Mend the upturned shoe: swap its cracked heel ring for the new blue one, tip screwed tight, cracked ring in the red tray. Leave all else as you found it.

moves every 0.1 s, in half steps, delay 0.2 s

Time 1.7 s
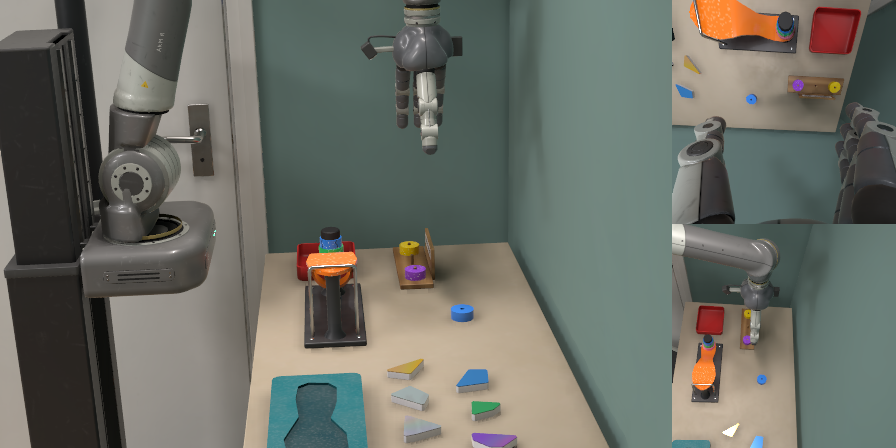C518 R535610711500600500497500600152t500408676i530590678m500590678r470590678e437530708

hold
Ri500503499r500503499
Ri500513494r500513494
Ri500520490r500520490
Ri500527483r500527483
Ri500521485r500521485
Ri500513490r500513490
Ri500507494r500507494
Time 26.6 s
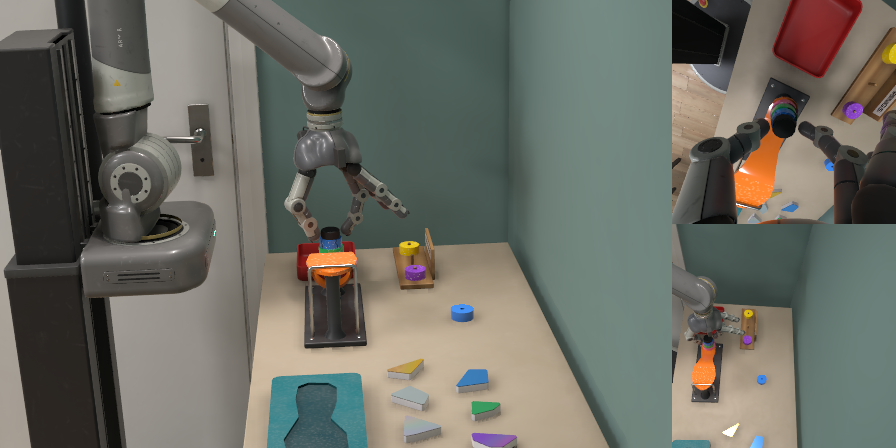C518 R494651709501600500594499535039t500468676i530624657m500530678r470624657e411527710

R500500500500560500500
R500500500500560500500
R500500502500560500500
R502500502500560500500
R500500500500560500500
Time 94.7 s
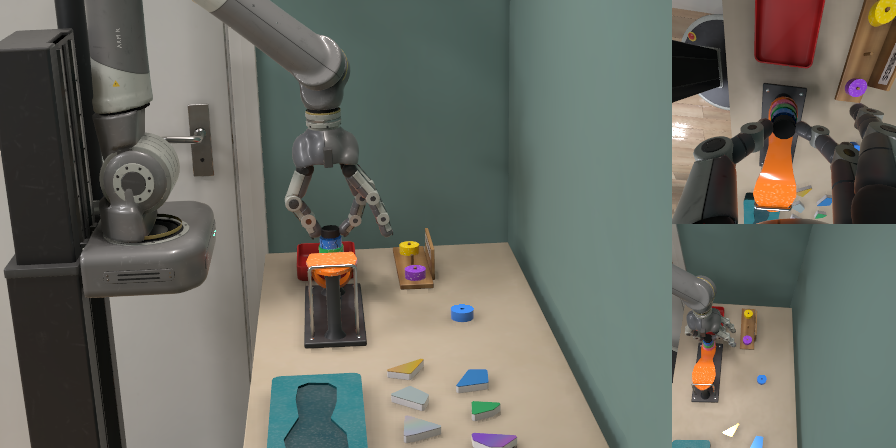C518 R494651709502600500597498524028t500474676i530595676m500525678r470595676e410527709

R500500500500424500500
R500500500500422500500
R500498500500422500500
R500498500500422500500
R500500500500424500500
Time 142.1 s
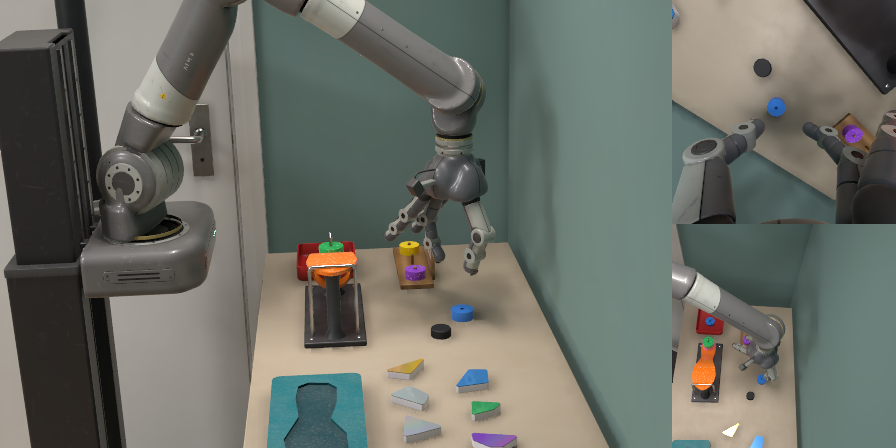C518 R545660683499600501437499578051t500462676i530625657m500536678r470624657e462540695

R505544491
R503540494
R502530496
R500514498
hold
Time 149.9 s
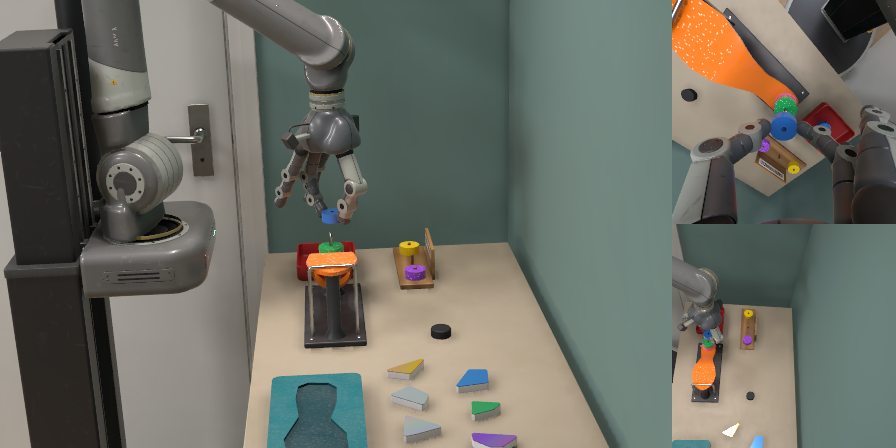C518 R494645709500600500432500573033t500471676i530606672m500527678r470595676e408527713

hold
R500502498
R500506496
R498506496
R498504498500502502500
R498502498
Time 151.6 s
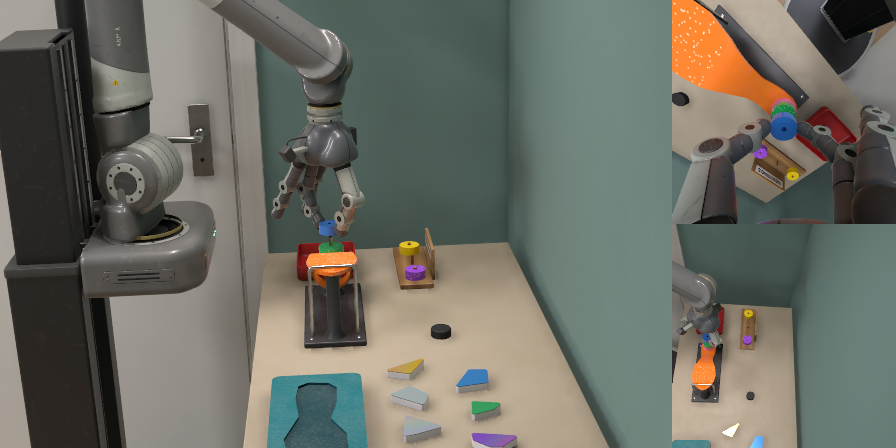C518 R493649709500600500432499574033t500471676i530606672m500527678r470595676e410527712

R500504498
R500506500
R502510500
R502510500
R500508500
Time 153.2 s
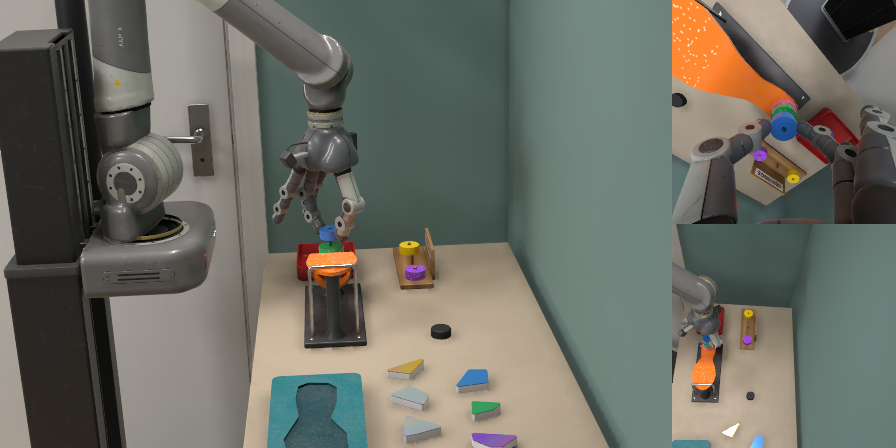C518 R493651709500600501432499574033t500471675i530606672m500527678r470595676e411527712

R500502500
hold
R500504498
R498504500
R498504500
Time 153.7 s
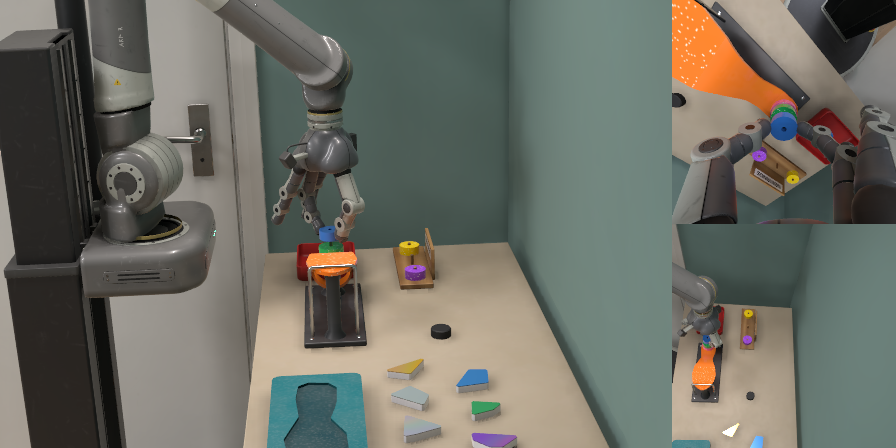C518 R493651709500600500432499574033t500471675i530606672m500527678r470595676e412527712

R500504500
R500506500
R500506500
R498504500
R498504500
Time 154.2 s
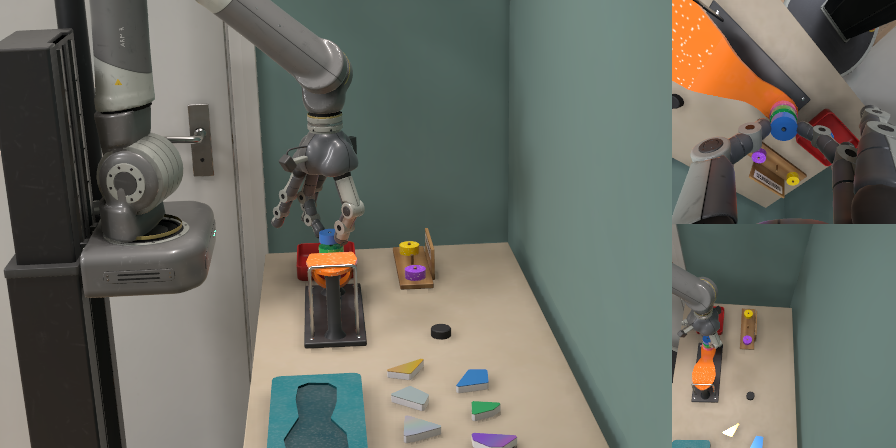C518 R493653709500600501432499574033t500471675i530606672m500527678r470595676e413527711

hold
R500504500
R500504500
R498504500
R498506500
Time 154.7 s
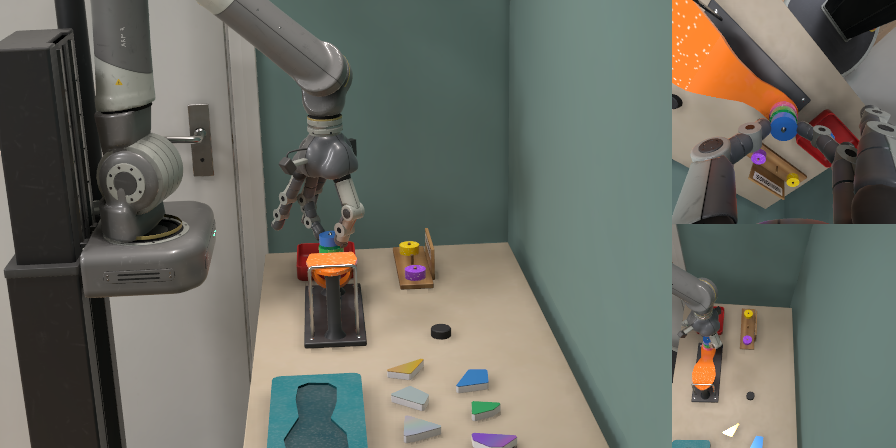C518 R493654709500600501432499574033t500471676i530606672m500527678r470595676e413527711

R500506500
R500506500
R500504500
R498506500
R498508500
R500500500
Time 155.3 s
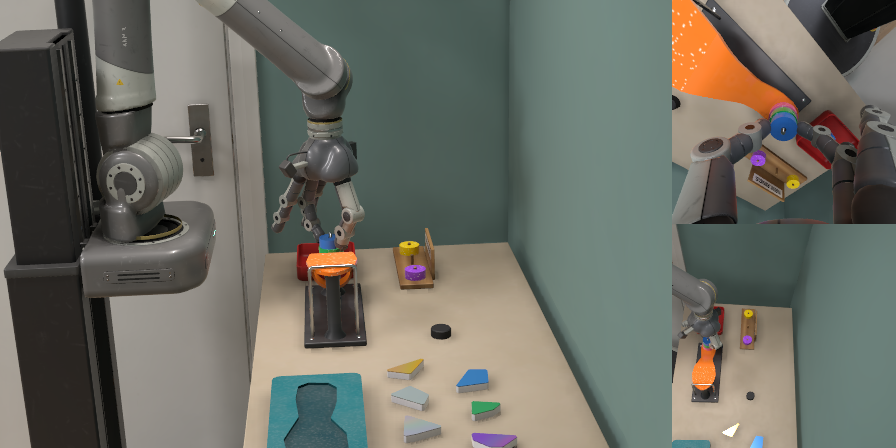C518 R493655709500600501432499574033t500471676i530606672m500527678r470595676e414527711

R500498500
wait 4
Rt500505499m500492498
Rt500502500m500498500
Rt500499500m500501500
Rt500498500m500502500
R498502500t500497500m500503500
Rt500496500i500501499m500505500r500502499
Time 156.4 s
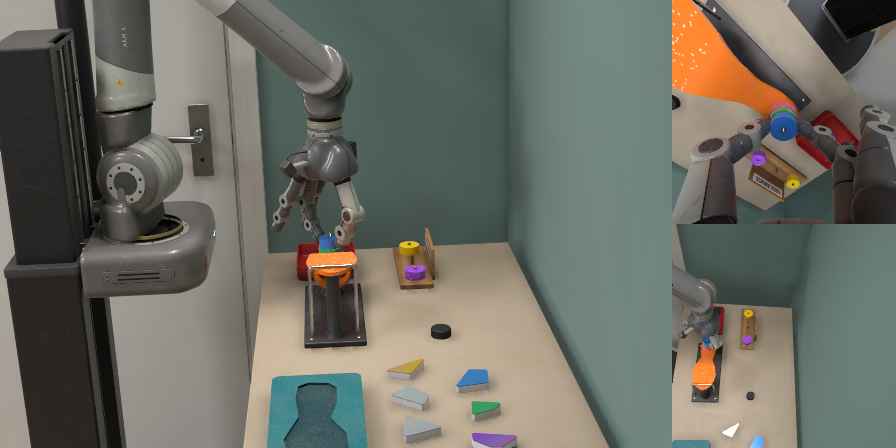C518 R493655709500600501432499574036t500469676i530606672m500528678r470595676e414527711

Rt500494500i500510493m500506500r500515492
Ri500514490m500505500r500517491
Ri500514489r500516490
Ri500508494r500515489
Ri500505496r500512491
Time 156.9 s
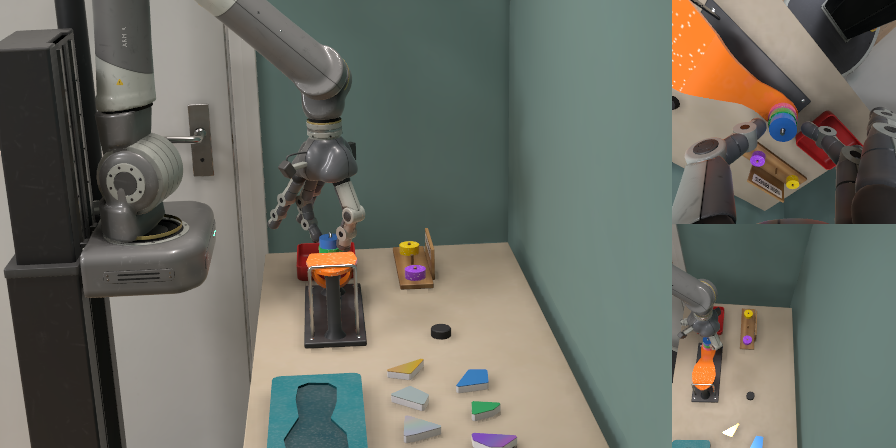C518 R493655709500600501432499574049t500463676i530618663m500535678r470611667e414527711

Ri500505496r500509493
hold
hold
Rr500501499
hold
hold
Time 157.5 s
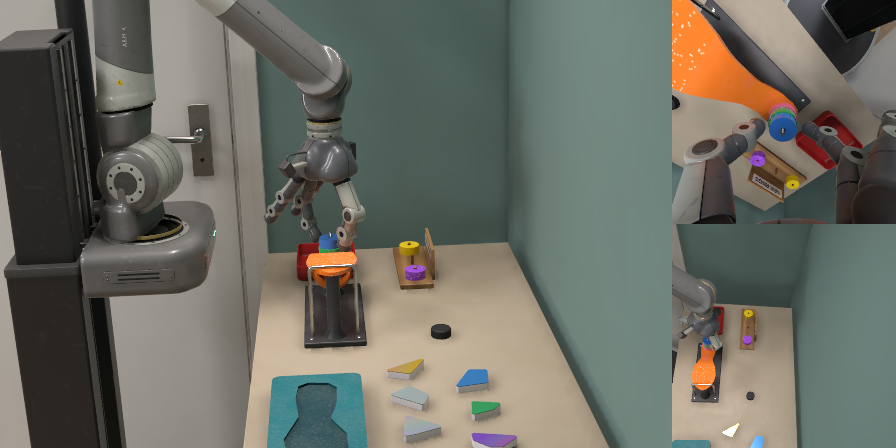C518 R493655709500600501432499574050t500462676i530624657m500535678r470624657e414527711

R502482500
R502464500
R500456500
R502456500
R514458495
R527464485
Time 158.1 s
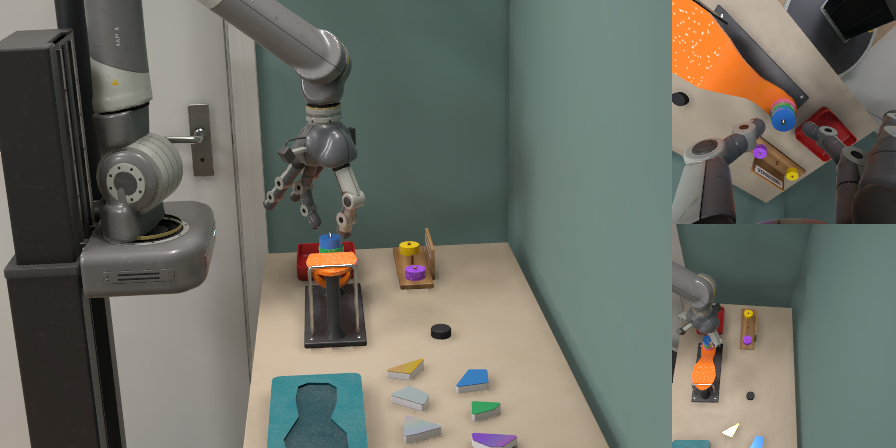C518 R493646709500600500432500573050t500462676i530624657m500535678r470625657e408527712

R540476476
R549486471
R555494464
R558498460
R558500456
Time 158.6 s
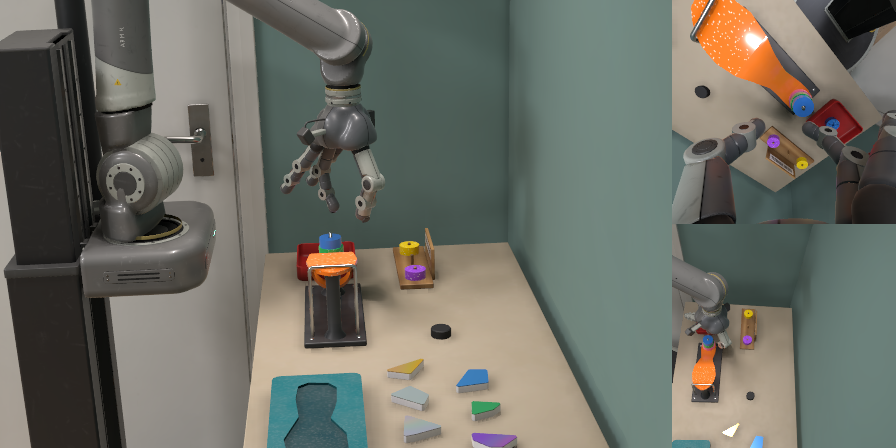C518 R504640702499600501432499574050t500462676i530624657m500535678r470625657e417527710

R556500454
R552502453
R549506451
R549516445
R548524439
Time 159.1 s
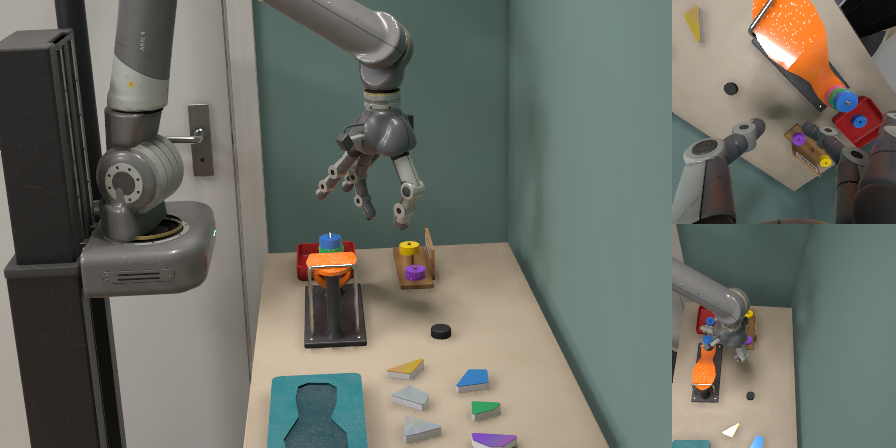C518 R519641689499600501432499574050t500462676i530624657m500535678r470625657e432529704

R544532439
R539536446
R534538454
R528540459
R523542468
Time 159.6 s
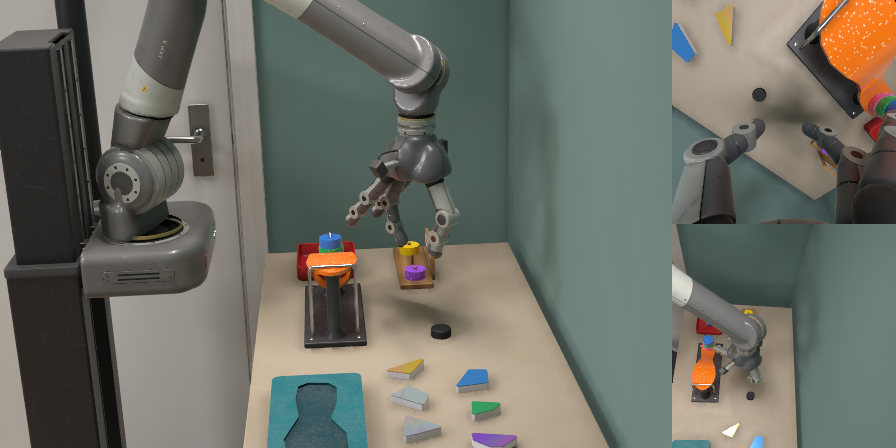C518 R531649674499600501432499574050t500462676i530624657m500535678r470625657e448534697

R519542474
R518546478
R516550478
R510550483500500498500
R507546487
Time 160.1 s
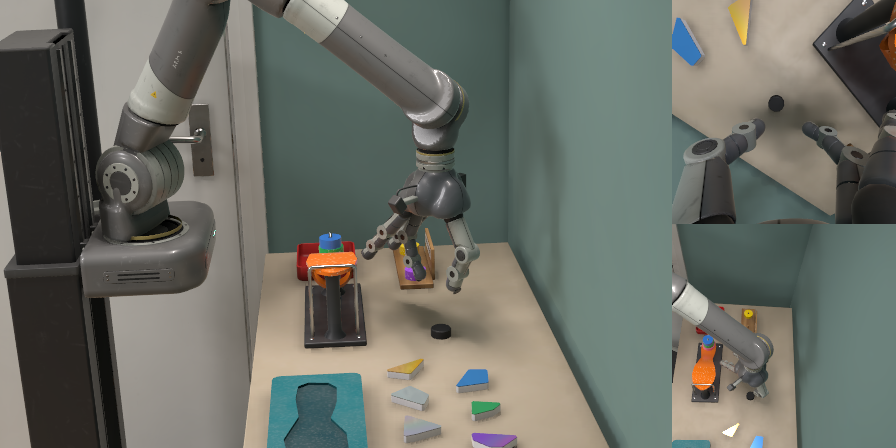C518 R536662667499600501432499574050t500462676i530624657m500535678r470625657e458539691

R501544492
R499538494
R500522496
hold
hold
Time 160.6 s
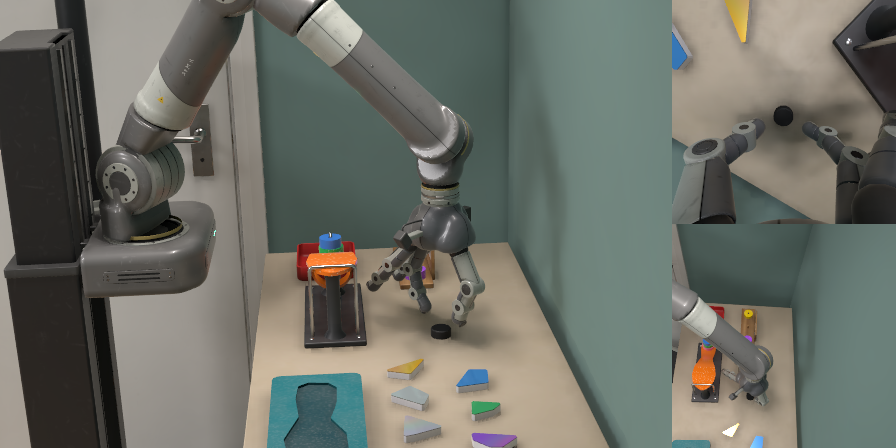C518 R537673664500600501432499574050t500462676i530624657m500535678r470625657e463543688

R498500500t500501500m500499500
R498504500t500504499i500499501m500495499r500498501
R500508498t500503500i500500499m500497500r500500499
R500512498t500503499i500499501m500496499r500500501
R498512498t500500501i500501499m500500501r500502499
R498512498t500501500m500501500
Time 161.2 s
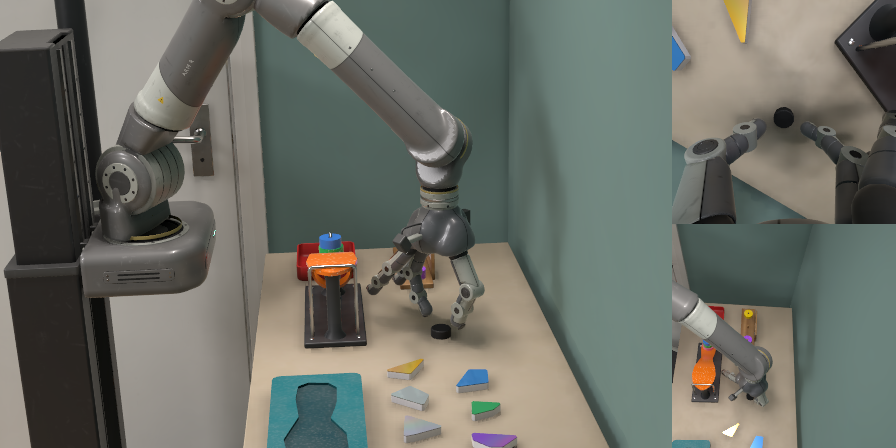C518 R537674664500600501432500574044t500465676i530623658m500532678r470623657e464543688

R500510498
R502510498
R500510498
R500508500
R500506500
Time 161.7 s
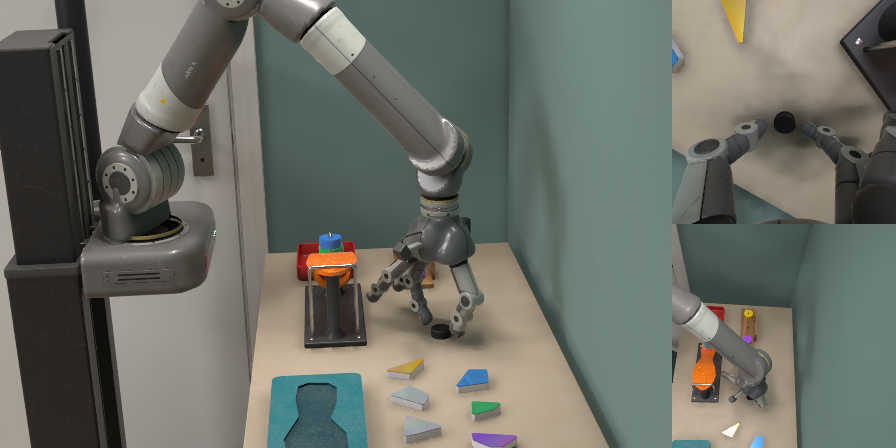C518 R537677663500600501432499574044t500465676i530624657m500533678r470625657e465544687

hold
R498502500
R498502500
R500502500
R500502500
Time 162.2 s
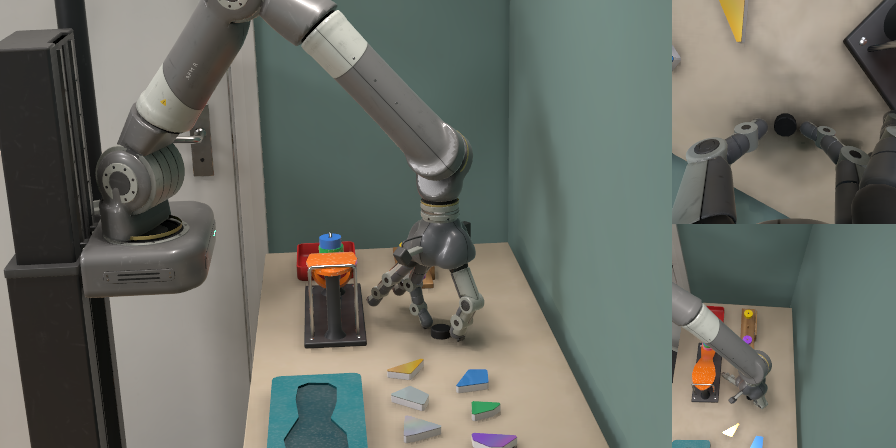C518 R537678663500600501432499574044t500465676i530624657m500533678r470625657e466545687

R500504500
R500504500
R500504500
R500500500
Rt500499500
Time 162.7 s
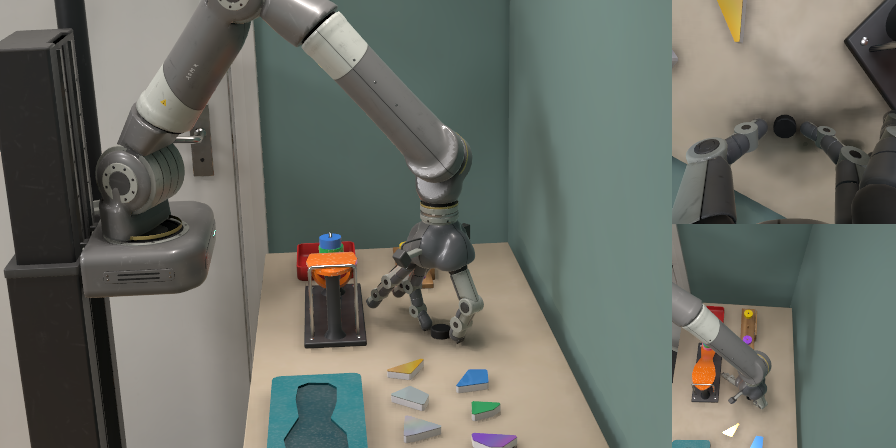C518 R537679663500600501432499574044t500465676i530624657m500533678r470625657e466545687

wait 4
R500500502t500504500m500496500
hold
R500500502t500504500m500496500
Rt500504500m500496500
Rt500504500m500496500
Rt500504500m500496500
Rt500504500m500496500
Rt500499500m500501500
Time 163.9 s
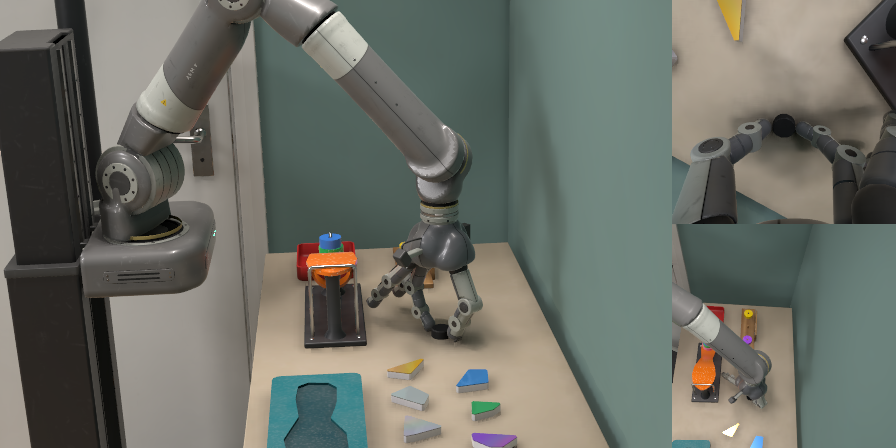C518 R537679664500600501432500574030t500472676i530624657m500525678r470625657e466545687

Rt500502500i500499501m500496499r500499501
Rt500505498i500493506m500491497r500495504
Rt500506498m500490497r500491508
Rt500507498i500492506m500491497
Ri500492506r500492506
Ri500492506r500492506
Ri500492505r500492506
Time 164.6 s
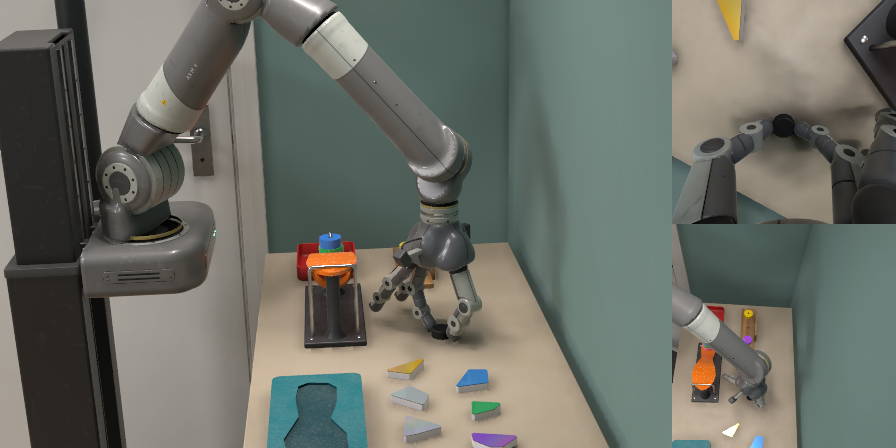C518 R537679664500600501432500574028t500473675i530617663m500524677r470618663e466545687

R498498500i500492505r500492505
R498494500i500492505r500496502
R500488500i500492505r500499501
R502484500i500493504r500496502
R500476498
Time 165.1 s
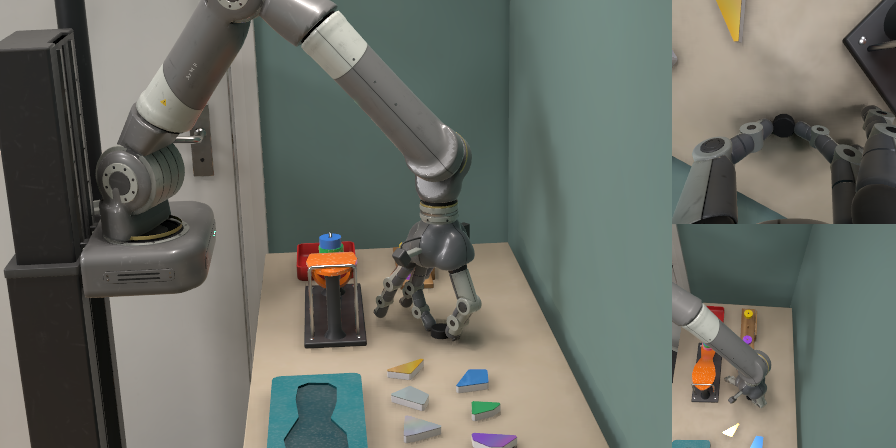C518 R536678664500600501432499574028t500473675i530604672m500524677r470606671e465544687

R500470498r500498501
R500464498i500498501r500497501
R498462500
R498460502
R499458506m500491498r500496502
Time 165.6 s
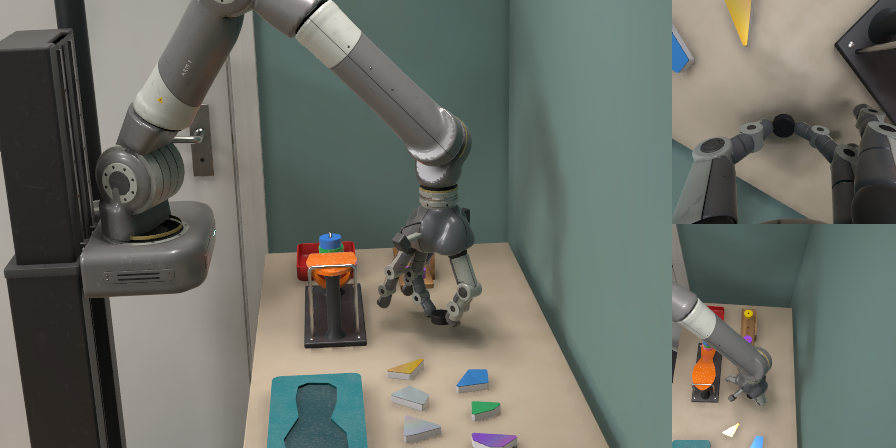C518 R537670663500600501432500574028t500473675i530598675m500524677r470601674e461541689

R499454512
R496450519i500499500r500496502
R492450525
R489452531
R487454533i500498500r500499500
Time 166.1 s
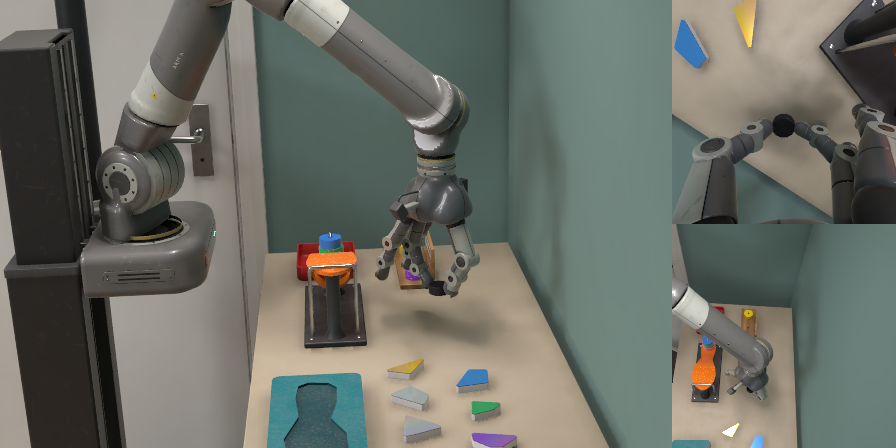C518 R536658667500600501432500574028t500473675i530596676m500524678r470596676e454537693

R485458536
R481466536
R476472537
R472474539
R466478542
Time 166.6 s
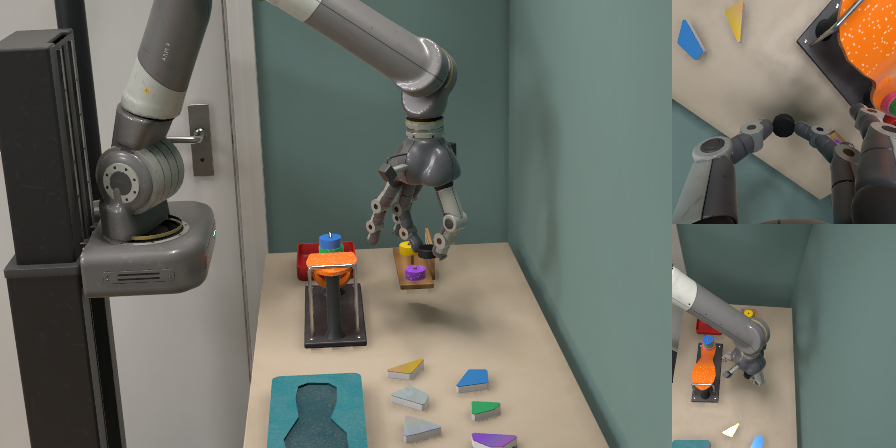C518 R531647676500600501432500574028t500473675i530594676m500524678r470594676e445533698

R460478546
R457476549
R455478549
R455484549
R454492543
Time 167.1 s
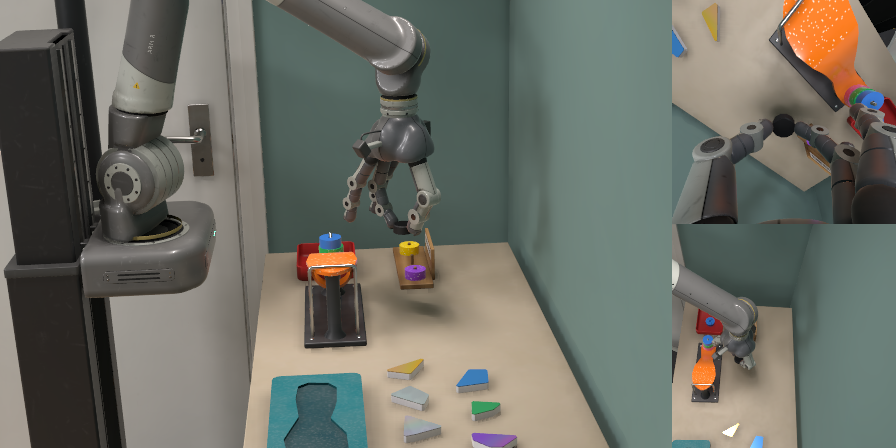C518 R521640688501600500432500574028t500473675i530594676m500524678r470595676e431529705

R452498539
R451498537
R449498535
R451500531
R455504529
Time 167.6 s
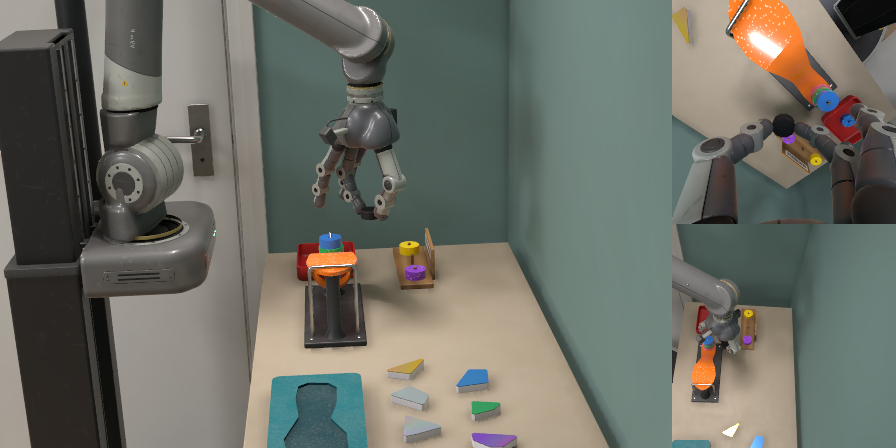C518 R508638700501600500432500574028t500473675i530594676m500524678r470595676e417527710

R460506524
R466508520
R471516515
R477524512
R483528508
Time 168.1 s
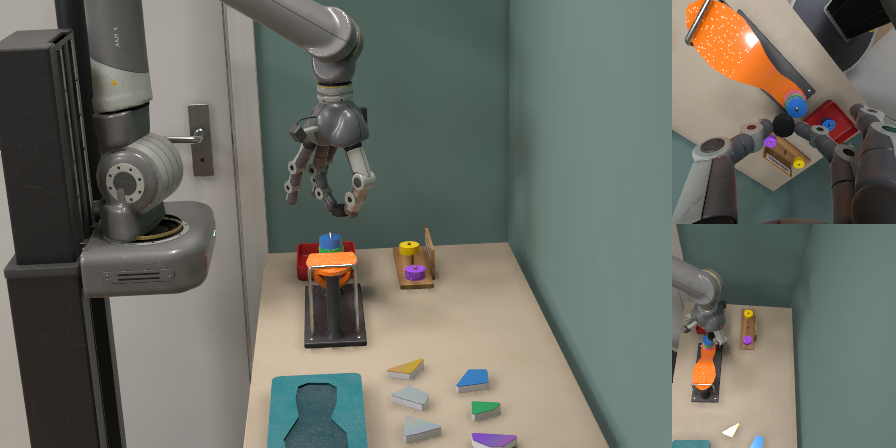C518 R497640707500600500432500574028t500473675i530594676m500524678r470595676e408527712

R486526505
R492518503
R498506500500498500500
hold
hold
